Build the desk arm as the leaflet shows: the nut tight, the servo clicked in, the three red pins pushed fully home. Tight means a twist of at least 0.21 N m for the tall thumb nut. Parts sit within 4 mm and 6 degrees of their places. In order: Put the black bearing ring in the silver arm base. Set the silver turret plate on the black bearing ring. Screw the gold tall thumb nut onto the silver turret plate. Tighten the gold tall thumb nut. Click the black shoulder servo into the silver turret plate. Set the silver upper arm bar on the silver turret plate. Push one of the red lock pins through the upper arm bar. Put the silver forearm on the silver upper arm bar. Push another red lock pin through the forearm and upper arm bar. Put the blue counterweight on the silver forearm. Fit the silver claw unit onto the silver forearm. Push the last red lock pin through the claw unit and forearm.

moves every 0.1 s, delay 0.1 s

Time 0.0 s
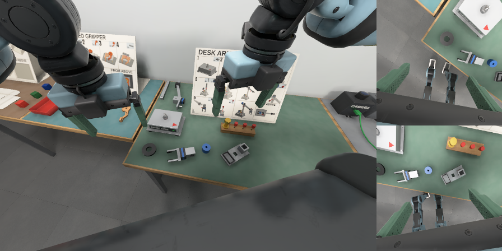C552 R532557306500600499597500524110e609514298 L459565297500600501597500525110e391513259 E486552

hold
B500501499
B501504495
B502509490
B503513484
B505517479
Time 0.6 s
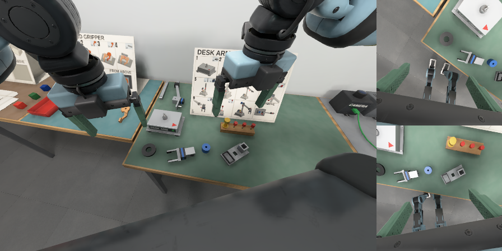C552 R532557306500600499597500524110e609514298 L459565297500600501597500525110e391513259 E486552

B506521475
B506524471
B507527467
B508530464
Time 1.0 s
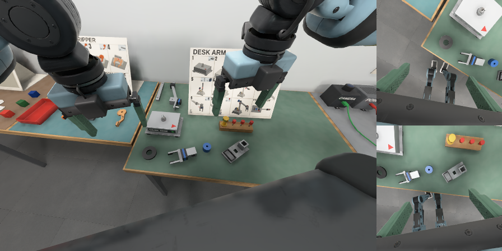C552 R532557306500600499597500524110e609514298 L459565297500600500597500525110e391513259 E486552

B509533461
B510535459
B510536457
B510536456
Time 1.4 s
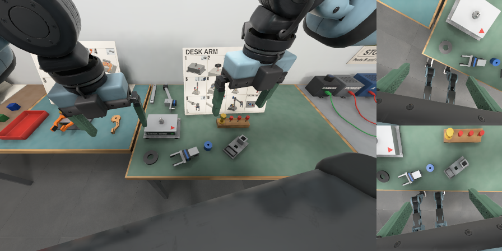C552 R532557306500600500597500524110e609514298 L459565297500600501597500525110e391513259 E486552

B511537455
B511537455
B510536456
B510535458
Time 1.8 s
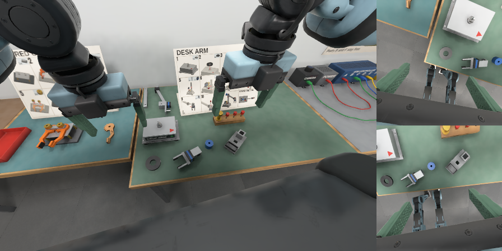C552 R532557306500600500597500524110e609514298 L459565297500600501597500525110e391513259 E486552

B510534459
B509532461
B508530464
B507527468
